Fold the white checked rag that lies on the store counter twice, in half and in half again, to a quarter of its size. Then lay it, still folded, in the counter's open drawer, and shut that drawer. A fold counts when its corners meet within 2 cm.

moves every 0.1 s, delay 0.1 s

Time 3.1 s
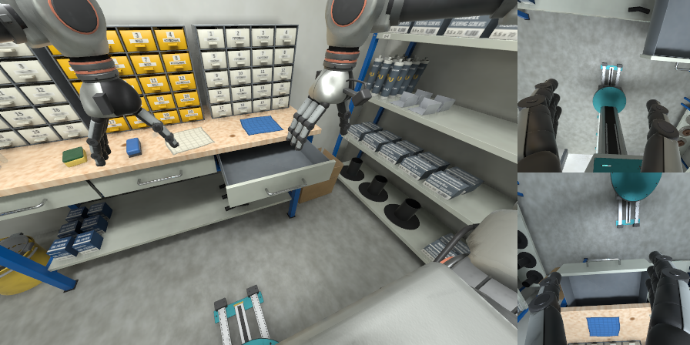C541 R537553348500600500406500466126t500425645i523574647m500574647r477574647e609494306 L428555336500600500594500535126t500576645i523426647m500426647r477426647e378511271

hold
B504500501
B513500503
B526500507
B539499510
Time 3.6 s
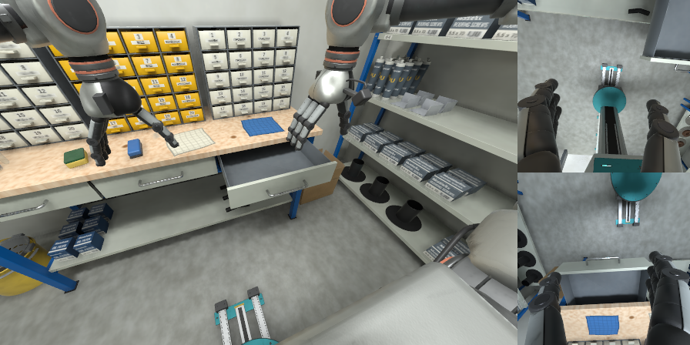C541 R537553348500600501406500465126t500425645i523574647m500574647r477574647e610494306 L428555336500600500594500535126t500576645i523426647m500426647r477426647e378511271

B550499512
B557499514
B560498515
B561497515
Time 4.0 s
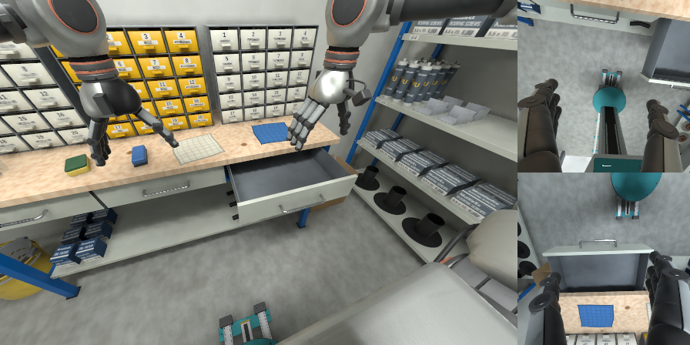C541 R537554348500600500406500465126t500425645i523574647m500574647r477574647e611494302 L428555336500600500594500535126t500576645i523426647m500426647r477426647e379511268

B559496515
B555496514
B547497512
B537497510
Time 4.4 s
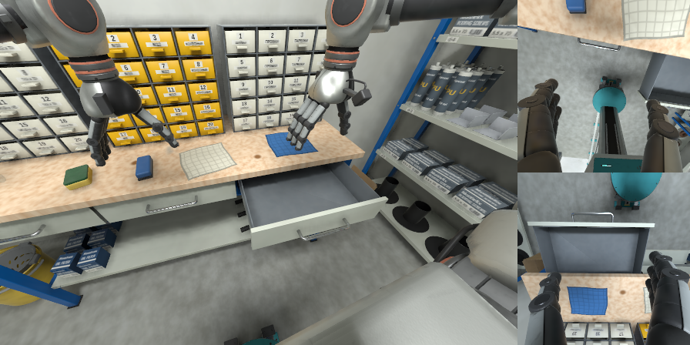C541 R537554348500600500406500465126t500425645i523574647m500574647r477574647e611494302 L428556335500600500594500535126t500576645i523426647m500426647r477426647e379511268

B525497507
B513499503
hold
hold
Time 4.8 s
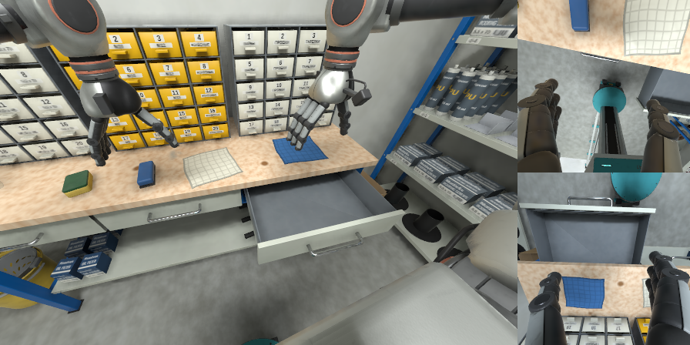C541 R537554348500600500406500465126t500425645i523574647m500574647r477574647e609494305 L428556335500600500594500535126t500576645i523426647m500426647r477426647e378511270

hold
hold
hold
B500500500
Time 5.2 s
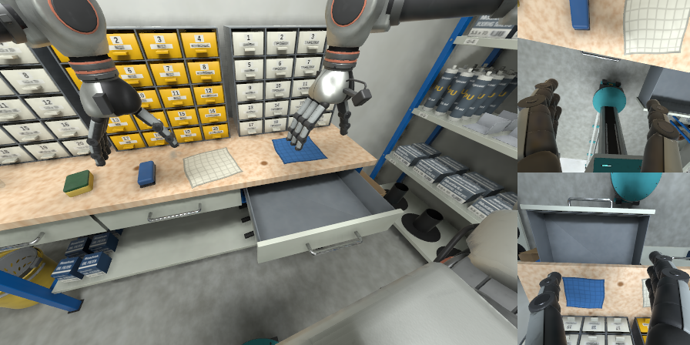C541 R537553348500600500406500465126t500425645i523574647m500574647r477574647e609494306 L428555336500600500594500535126t500576645i523426647m500426647r477426647e378511271

R501499500500500501500
R503498501501501503500
R506498504501503505500e509503494
R508497508501504507500e513504490
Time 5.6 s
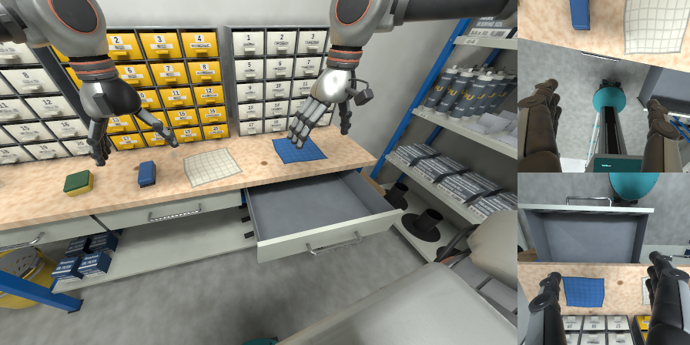C541 R539553349496600501406496467126t500425645i523574647m500574647r477574647e612495305 L428555336500600500594500535126t500576645i523426647m500426647r477426647e378511271

R511495510502505509500e518508488
R513494511503506512500e523513486
R515494512504506515500e527517484
R517494514505507517500e530522482
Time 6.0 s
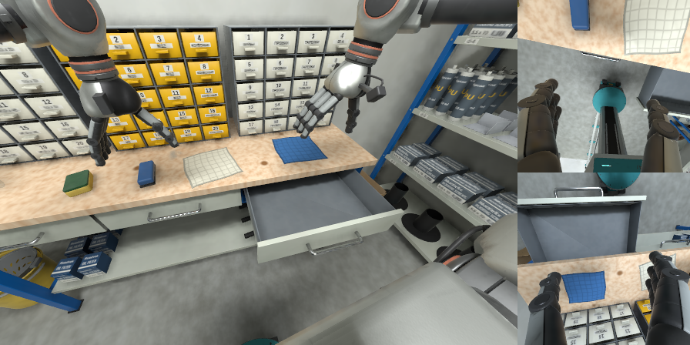C541 R543551353481598505405483474126t500425645i523574647m500574647r477574647e619498301 L428555336500600500594500535126t500576645i523426647m500426647r477426647e378511271

R517495516505508519500e531527482
R516495518505507521500e530532484
R515495520505507523500e530538485
R513497521506508525500e528545488
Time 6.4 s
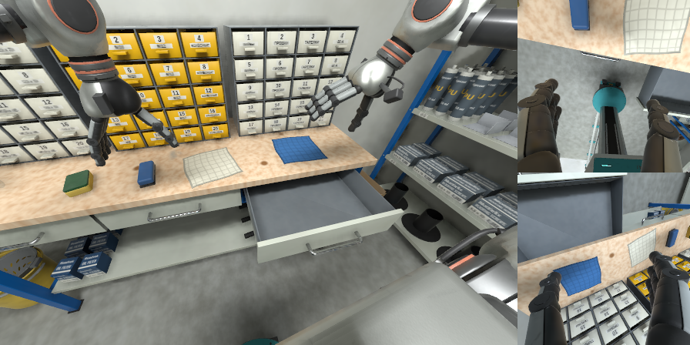C541 R549548361453587515412456482126t500425645i523574647m500574647r477574647e632510293 L428555336500600500594500535126t500576645i523426647m500426647r477426647e378511271

R509498523506507526500e524548492
R504499524506506527500e519552497
R498500526506506527500e513558505
R491501527505504526500e506559513
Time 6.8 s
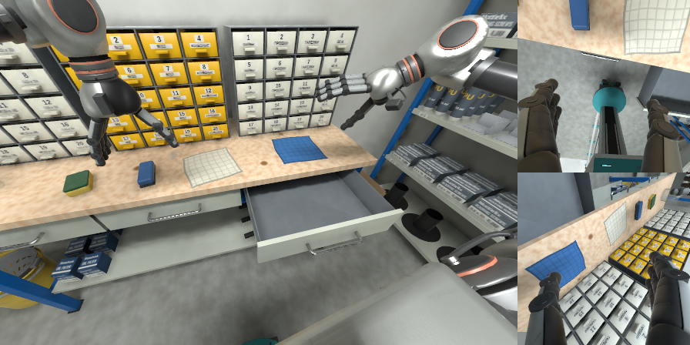C541 R552547372425560528435426485126t500425645i523574647m500574647r477574647e642531290 L428555336500600500594500535126t500576645i523426647m500426647r477426647e378511271

R486508527506500521500e498556521
R482521526509494512500e490557529
R477537525513487502500e480553536
R466546522516480494500e469546544
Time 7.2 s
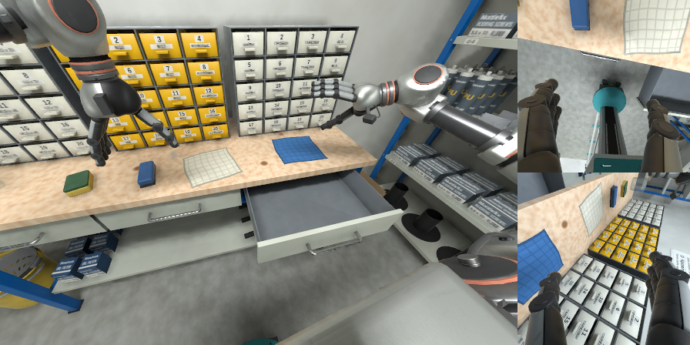C541 R545553383411536528457414473126t500425645i523574647m500574647r477574647e641557299 L428555336500600500594500535126t500576645i523426647m500426647r477426647e378511271

R454550516518476489500e461537548
R443547510519473486500e453524551
R436541504520471485500e447513551
R434534499520469484500e443503548
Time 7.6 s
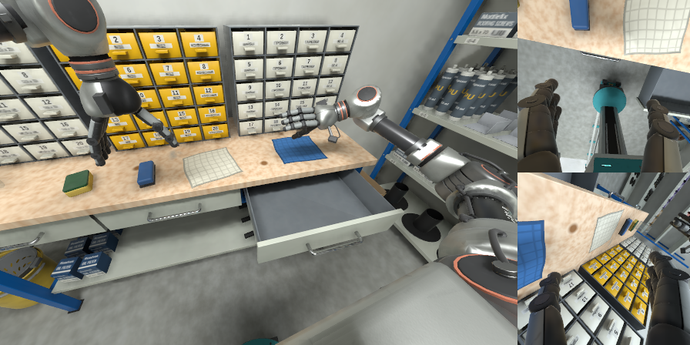C541 R523574389411546504463434435126t500425645i523574647m500574647r477574647e624573319 L428555336500600500594500535126t500576645i523426647m500426647r477426647e378511271

R436527495520469482500e440492545
R441521494519470481500e439482540
R448515493519471481500e441472534
R455509493518472480500e442467527
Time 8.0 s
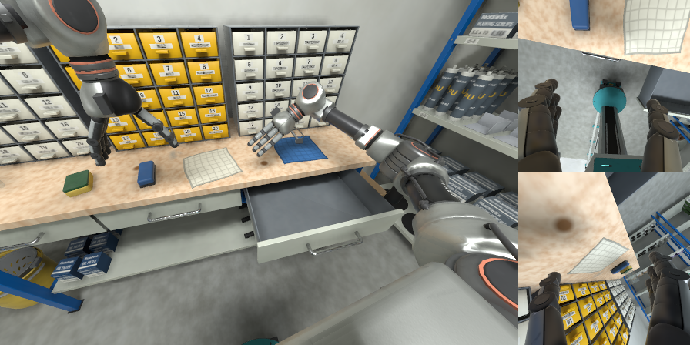C541 R494587386434572481493469405126t500425645i523574647m500574647r477574647e592568343 L428555336500600500594500535126t500576645i523426647m500426647r477426647e378511271

R464503494517474480500e444465521
R472498496516476480500e449463514
R479494499515479480500e454463508
R484491501514482481500e459464503
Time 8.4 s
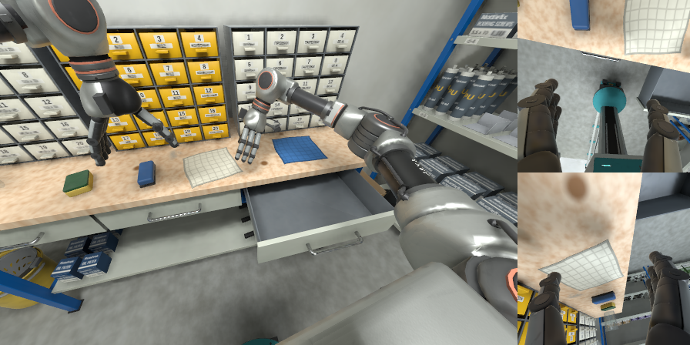C541 R482588384462591481521488403126t500425645i523574647m500574647r477574647e574556349 L428555336500600500594500535126t500576645i523426647m500426647r477426647e378511271

R489489502513485483500e465466500
R492487503511488485500
R495486503509490487500
R497488502507492489500
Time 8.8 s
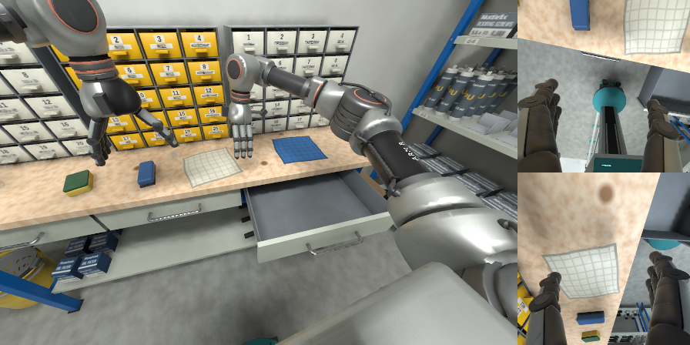C541 R478583385489599493540498408126t500425645i523574647m500574647r477574647e557542349 L428555336500600500594500535126t500576645i523426647m500426647r477426647e378511271

R498490502506495492500
R499494501504497495500
R500497501
R500499500500500499500
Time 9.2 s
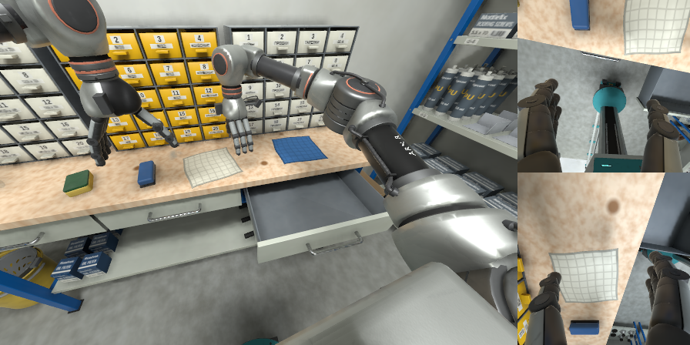C541 R478579386499600500547500412126t500425645i523574647m500574647r477574647e551536348 L428555336500600500594500535126t500576645i523426647m500426647r477426647e378511271

hold
hold
hold
Li500495498r500495498
Li500487494r500487494
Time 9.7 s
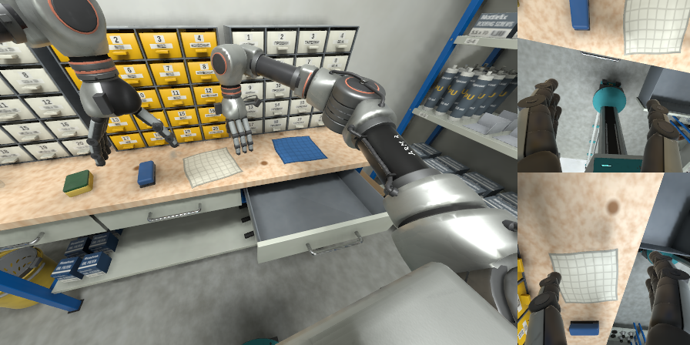C541 R478579386500600500547500412126t500425645i523574647m500574647r477574647e550536348 L428555336500600500594500535126t500576645i523426647m500426647r477426647e378511271

Li500477487r500477487
hold
Li500484489r500484489
Li500491493r500491493
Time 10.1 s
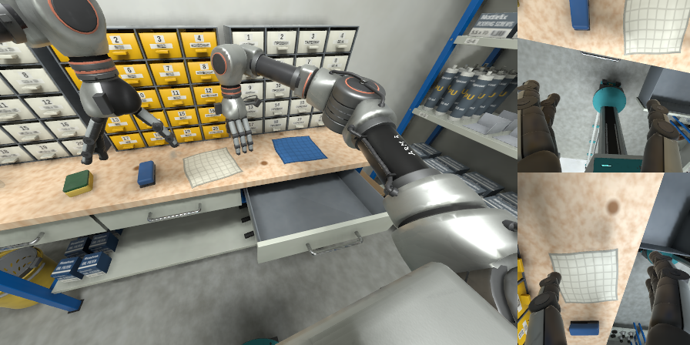C541 R478579386500600500547500412126t500425645i523574647m500574647r477574647e550536348 L428555336500600500594500535126t500576645i523404635m500426647r477404635e378511271

hold
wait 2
Ri500505498r500505498
Ri500514493r500514493
Ri500523487r500523487
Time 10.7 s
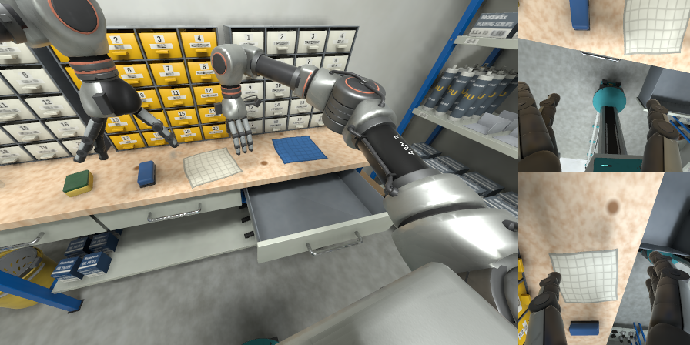C541 R478579386500600500547500412126t500425645i523575646m500574647r477575646e550536348 L428555336500600500594500535126t500576645i523398629m500426647r477398629e378511271

hold
Ri500513491r500513491
Ri500509493r500509493
hold
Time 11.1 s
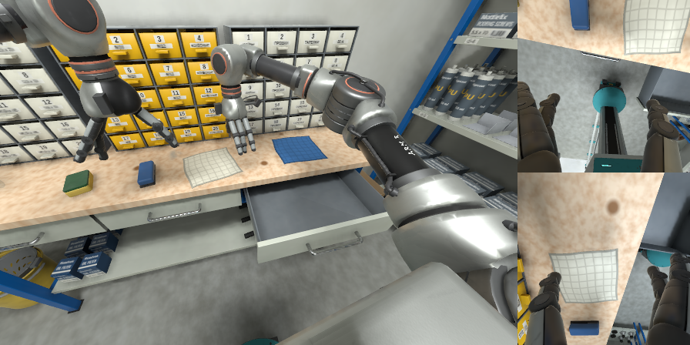C541 R478579386500600500547500412126t500425645i523596634m500574647r477596634e550536348 L428555336500600500594500535126t500576645i523398629m500426647r477398629e378511271

hold
R497502503t500503500m500497500 L501505506500493500500t500497500m500503500
R494505506t500508500m500492500 L501510513500485500500t500492500m500508500
R493506507t500512500m500488500 L501512516500482500500t500488500m500512500
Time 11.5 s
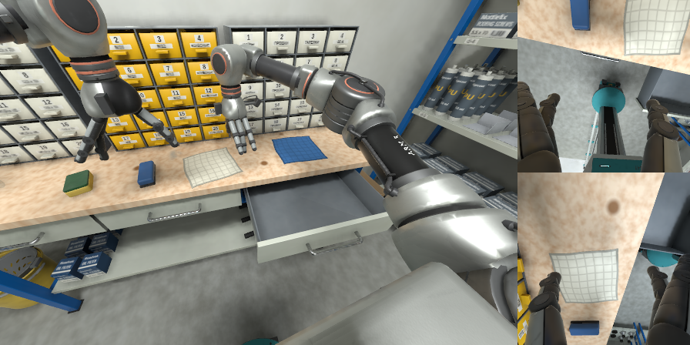C541 R477579387500600500547500412126t500425645i523603629m500573647r477603629e549536348 L428556337500600500592500539126t500575645i523398629m500427647r477398629e378511272

R494506507t500511500m500489500 L501511516500483500500t500489500m500511500
R494506506t500509499m500489499 L502511515500483500500t500491500m500511500
R494505506t500507499m500489499 L502512514501482500500t500493500m500511500
R494505506t500506500m500489500 L501512515501483500500t500494500m500511500
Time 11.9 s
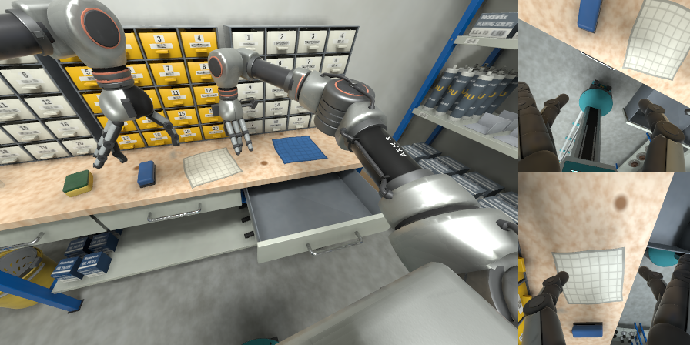C541 R475582390500600499547500412103t500438645i523603629m500559647r477603629e545537348 L429561343500600499578500562104t500562646i523398629m500441647r477398629e382513276

R494506506t500506500m500488500 L501511515500483500500t500494499m500511499
R495506507t500507500m500487500 L501511515500483500500t500493499m500511500
R494505506t500508500m500488500 L502512515501483500500t500492499m500512500
R494505505t500509500m500488500 L502511515501483500500t500492499m500512500
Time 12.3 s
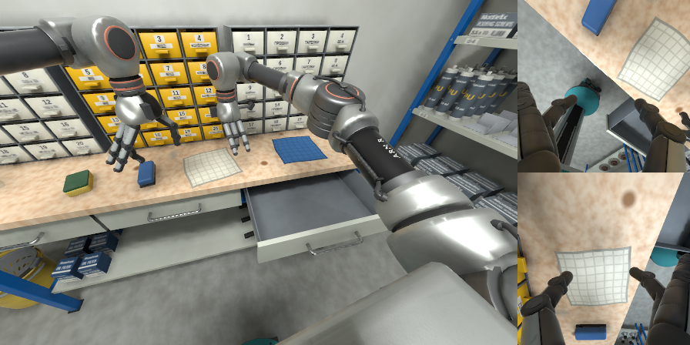C541 R472584392500600499547499412082t500444645i523603629m500544646r477603629e540538347 L430566350500600499559500581084t500555645i523398629m500454646r477398629e386515280

R495505505t500509500m500488500 L501511515500483501500t500491500m500512500
R496505504t500509500m500488500 L501511515500483501500t500491500m500512500
R496506504t500509500m500495500 L502512515501483500500t500491500m500510500e510503508
R496506504t500509500m500495500 L501511515501482500500t500491500m500505500
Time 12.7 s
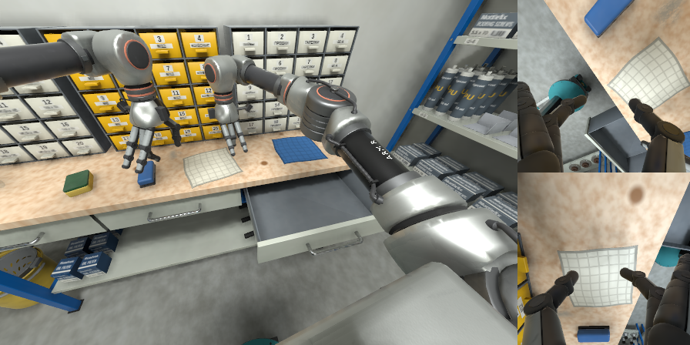C541 R470586395500600500547500412059t500453645i523603629m500530647r477603629e536539346 L430571357500600499536501593061t500546645i523398629m500468647r477398629e390518284

R496506503t500511500m500497500 L501511515500482500500t500489500m500504500
R497506503501500500500t500511500 L501512515500483500500t500488500
R498506503t500512500 L502512515501483500500t500488500
R499507502t500504499m500493499 L502511515501483500500t500497499m500507498
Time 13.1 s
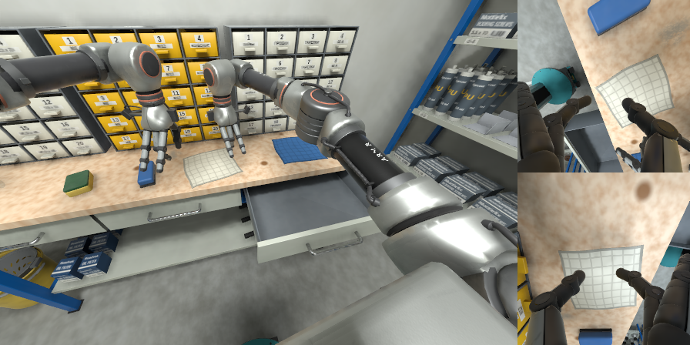C541 R468589396500600500547500412044t500464645i523603629m500526647r477603629e533541346 L431577363500600499509501600044t500535645i523398629m500474647r477398629e395521289

R499507501t500513496i500497502m500479493r500497502 L502511515501483500500t500488497i500503502m500521493r500503502
R499507501t500504499i500500499m500501500r500500499 L501511515500483500500t500497500i500500499m500499500r500500499
R499507501i500501499r500501499 L501511514500483500500t500492499i500501500m500505499r500501500
R500507500 L501512513501483501500t500501501i500497498m500488503r500497498
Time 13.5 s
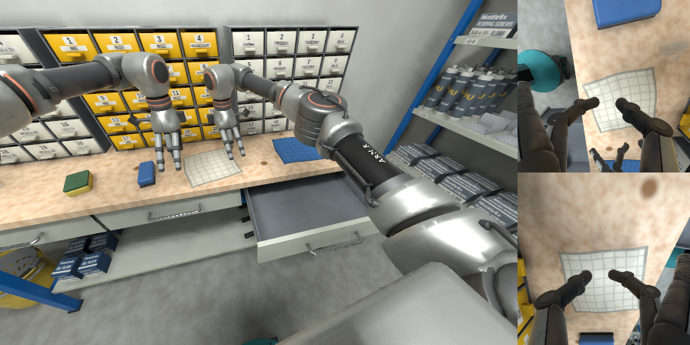C541 R468592397500600500547500412021t500475643i523600631m500514643r477600631e533543346 L431582370501600500483501598022t500526644i523400631m500487643r477400631e401525293

R500507500t500499501 L501512512501483501500i500499499r500499499
R500506500 L501514511500485500500i500499499r500499499
R500506500 L501519511500488500500
R500507500 L501525508
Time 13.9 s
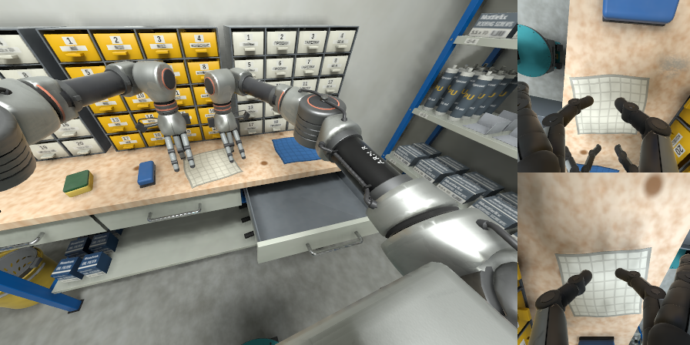C541 R467595397500600500547500412034t500473644i523603629m500525646r477603629e533544346 L432587376500600500458500591032t500526644i523398629m500476646r477398629e406530297

R500507500 L500529504
R500504500 L500519502501500500500
L500506500
hold
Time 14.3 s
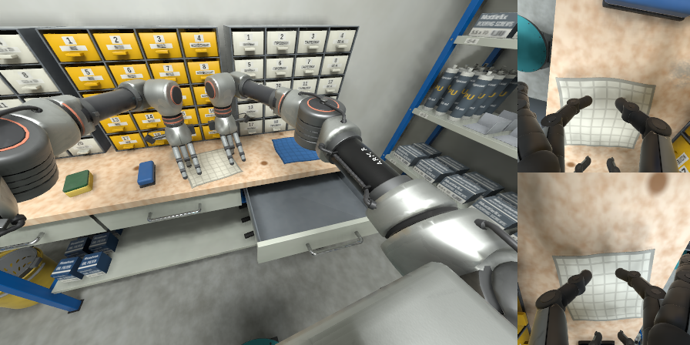C541 R467598397500600500547500412034t500473645i523603629m500525646r477603629e533545346 L432598378500600500453500588034t500526644i523398629m500475646r477398629e407536298

hold
R501512500 L501512501
R502524501499501500500 L501524502
R502524501 L501524502499501500500
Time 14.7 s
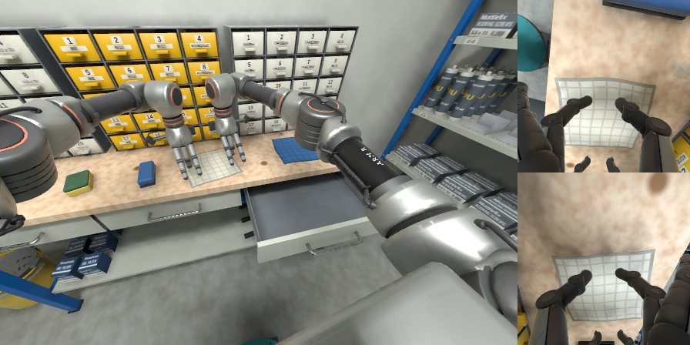C541 R468601397500600500547500412034t500473645i523603629m500525646r477603629e534548347 L432601378500600500453500588034t500526644i523398629m500475646r477398629e407539299

R501516501 L501516501
R500507499 L501508500
hold
R500502500
